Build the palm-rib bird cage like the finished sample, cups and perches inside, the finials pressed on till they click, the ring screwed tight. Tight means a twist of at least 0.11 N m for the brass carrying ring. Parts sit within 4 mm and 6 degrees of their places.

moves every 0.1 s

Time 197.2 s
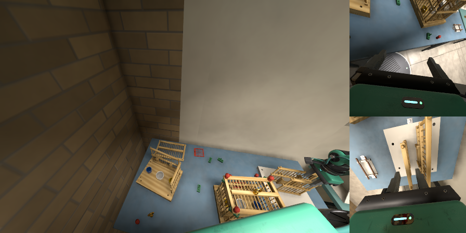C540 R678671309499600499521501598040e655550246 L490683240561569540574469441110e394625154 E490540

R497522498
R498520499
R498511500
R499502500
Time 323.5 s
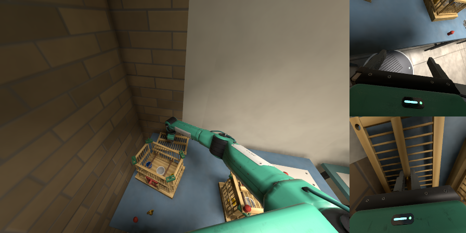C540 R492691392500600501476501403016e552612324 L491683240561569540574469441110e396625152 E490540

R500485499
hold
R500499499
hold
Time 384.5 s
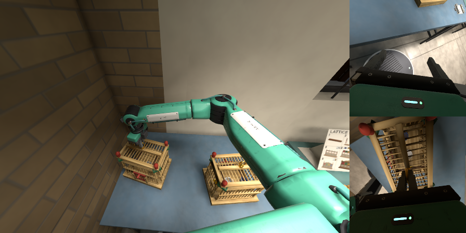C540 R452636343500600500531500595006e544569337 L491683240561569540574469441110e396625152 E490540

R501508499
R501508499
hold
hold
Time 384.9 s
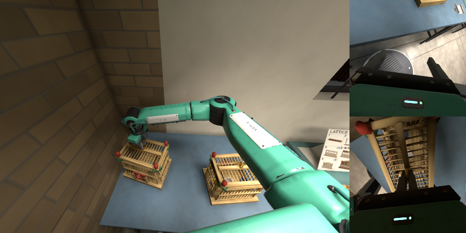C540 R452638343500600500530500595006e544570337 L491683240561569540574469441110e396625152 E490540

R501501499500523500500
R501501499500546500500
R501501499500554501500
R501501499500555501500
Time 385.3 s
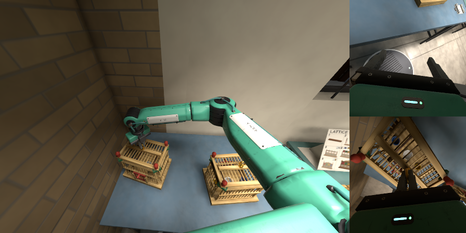C540 R452638343500600500582500558006e544571337 L491683240561569540574469441110e396625152 E490540

R501501498500555500500
R501501498500554501500
R501501498500554501500
R501501499500554501500
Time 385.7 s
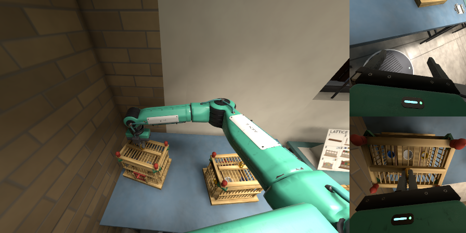C540 R452638343500600500598500480006e544573337 L491683240561569540574469441110e396625152 E490540

R500501499500555501500
R500501499500555501500
R500501499500555501500
R500501499500554501500
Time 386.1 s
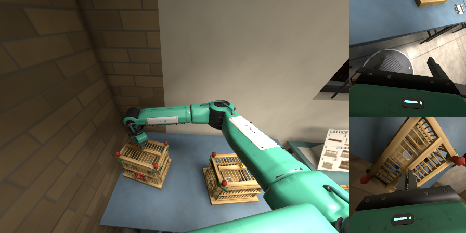C540 R452638343501600500552499415006e544575337 L491683240561569540574469441110e396625152 E490540

R500501499500555501500
R500501499501555501500e502512498
R500501499501554501500
R500501499501554502500
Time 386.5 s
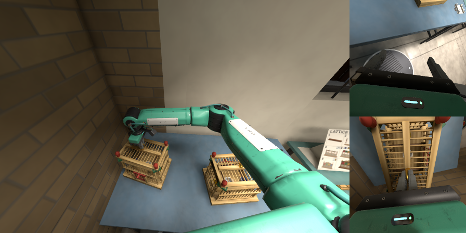C540 R452638343501600500473500404006e544579336 L491683240561569540574469441110e396625152 E490540

R501501499501555502500
R501501500501555501500
R501501500500555501500
R501500499501555501500
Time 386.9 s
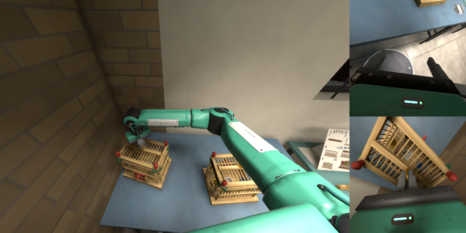C540 R452638343500600500411500455006e545583335 L491683240561569540574469441110e396625152 E490540

R501500500501555501500
R501501500500554501500
R501500499500554501500
R501500499501554501500
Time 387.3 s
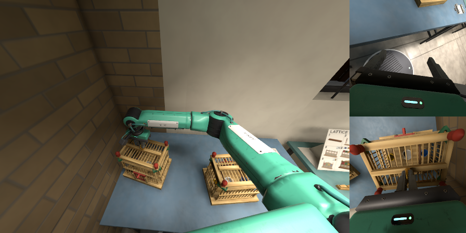C540 R452638343500600500406500535006e545587334 L491683240561569540574469441110e396625152 E490540

R501500499500554501500
R501500499500554501500
R501500499500553501500
R502500499500550501540
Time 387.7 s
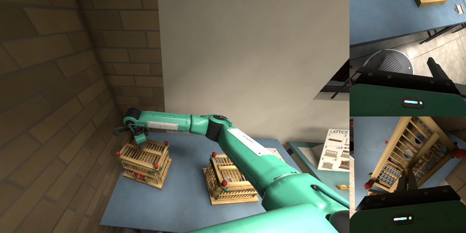C540 R452638343500600500460500592006e544591333 L491683240561569540574469441110e396625152 E490540

R502500499500532501540
R501500499500511500540
hold
hold
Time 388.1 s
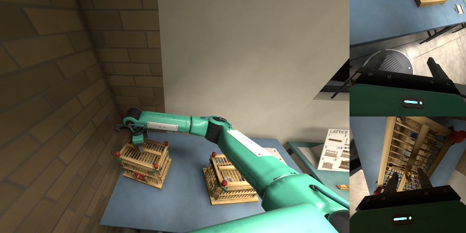C540 R452638343501600500479501598052e544593332 L491683240561569540574469441110e396625152 E490540

hold
R501499499501496501500
R501499499501477500500
R501499499500457500500
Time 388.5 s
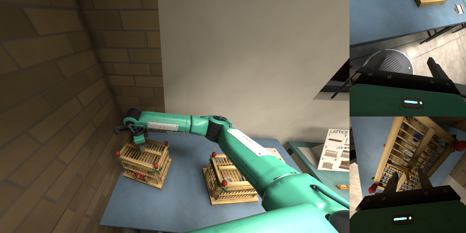C540 R452638343500600500455500589052e544592332 L491683240561569540574469441110e396625152 E490540

R501499500500447500500
R502499500500446500500
R501499499500445500500
R501499499500445499500
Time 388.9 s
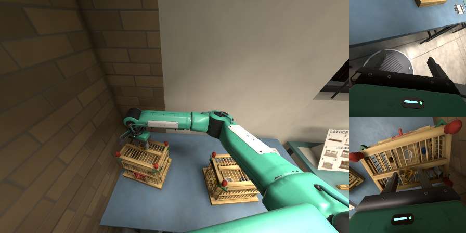C540 R452638343500600500404500527052e545587334 L491683240561569540574469441110e396625152 E490540

R501499499501445500500
R501499499501446500500
R501498500500446500500
R501499499500449500500
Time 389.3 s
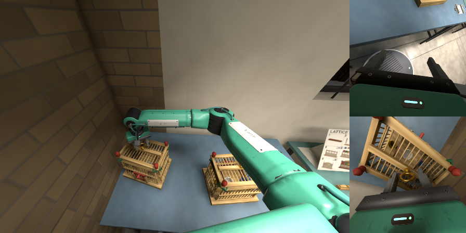C540 R452638343500600500414500448052e545583335 L491683240561569540574469441110e396625152 E490540

R501499499500468500500
R501499499500489500500
hold
hold
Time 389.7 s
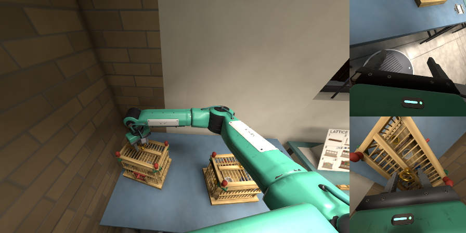C540 R452638343500600500426500433052e545581336 L491683240561569540574469441110e396625152 E490540

R501499499500478500500
R501499499500454500500
R501499499501446500500
R501499500501446499500
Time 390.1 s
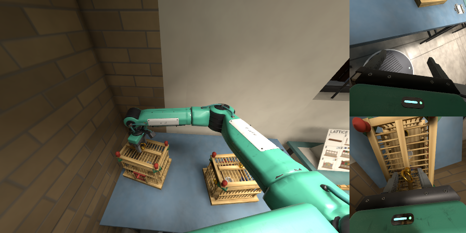C540 R452638343500600500481500402052e545579336 L491683240561569540574469441110e396625152 E490540

R501499499500445499500
R501499499500445500500
R502499500500445500500
R502499499500445500500
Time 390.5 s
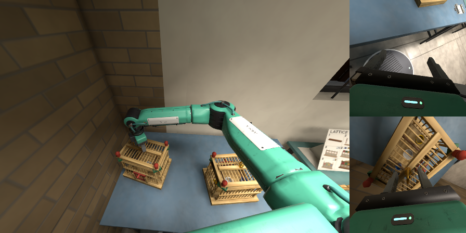C540 R452638343500600500561500420052e545576337 L491683240561569540574469441110e396625152 E490540

R501498499500445500500
R501499499501446499500
R501499499501446499500
R501499499500445500500
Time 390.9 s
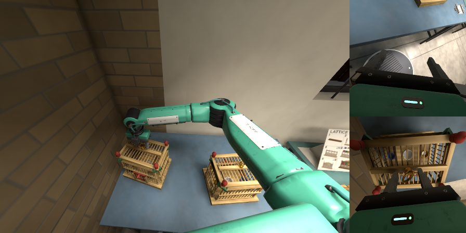C540 R452638343500600501600500491052e544573337 L491683240561569540574469441110e396625152 E490540

R501499499500446500500
R501499499500445499500
R501499499500445499500
R501499500500446500500
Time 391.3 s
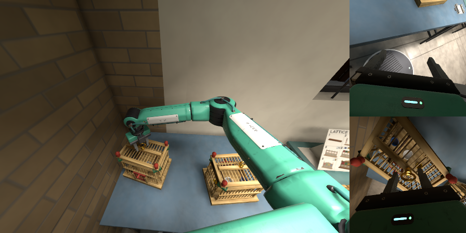C540 R452638343500600500580500560052e544571337 L491683240561569540574469441110e396625152 E490540

R501499500501446500500
R501499499501449500500
R501499499500468499500
R501499499
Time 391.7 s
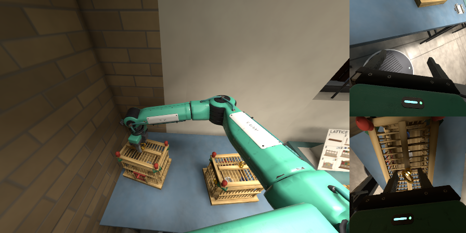C540 R452638343500600500523500597052e544570337 L491683240561569540574469441110e396625152 E490540

hold
hold
hold
R502498499500500501460
R502498499500500501460
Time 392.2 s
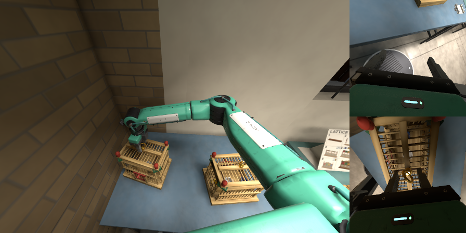C540 R452638343500600500523500597037e544570337 L491683240561569540574469441110e396625152 E490540

R501499499500500500460
R501500499500500500474
hold
hold
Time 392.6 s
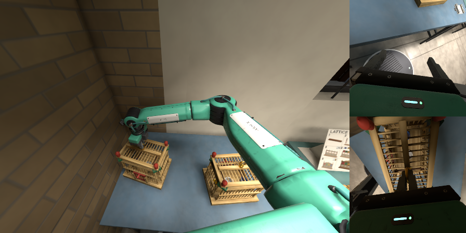C540 R452638343500600500523500597006e544570337 L491683240561569540574469441110e396625152 E490540

R501499499501504500500
R501499499500523500500
R501500499500543500500e500508499
R501499499500553500500
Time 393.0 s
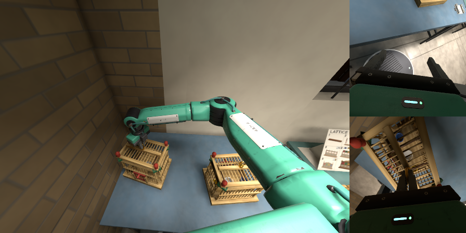C540 R452638343500600500563500578006e544571337 L491683240561569540574469441110e396625152 E490540

R501499499500555501500
R501500499500555501500
R501500499500554501500
R501499499500555501500
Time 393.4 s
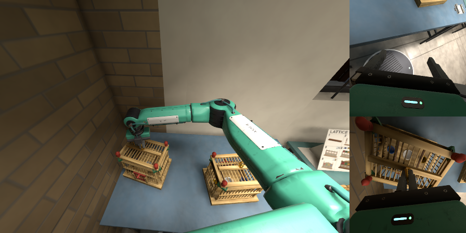C540 R452638343500600500600500506006e544574337 L491683240561569540574469441110e396625152 E490540

R501499499500555501500
R501499499500554501500
R501499499500555501500
R501500499500555501500
